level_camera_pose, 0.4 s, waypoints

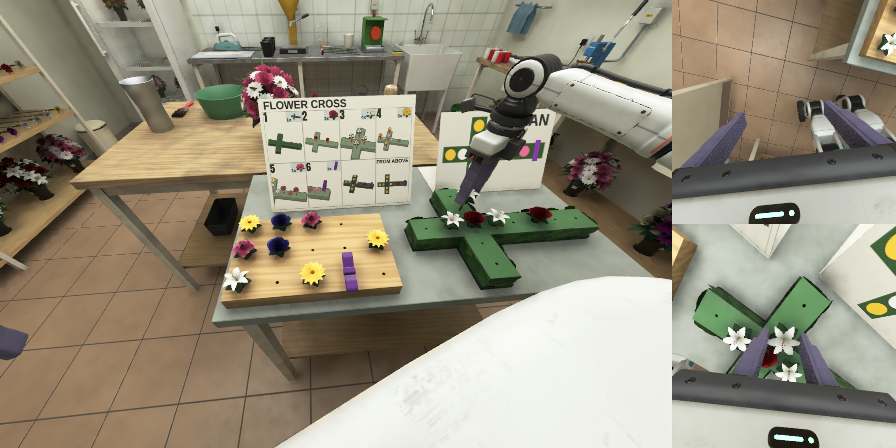R 338 364 449, 0 100 0, 82 0 58, 48. L -401 252 39, 0 100 0, 90 0 44, 128. Base. Head -26 46. Camera 427, 0 73 69, 100 0 0
R584591362500600500582500558048 L400563260500600500590500544128 B500500500 E500500

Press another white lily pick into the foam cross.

R584598363500600500582500558038
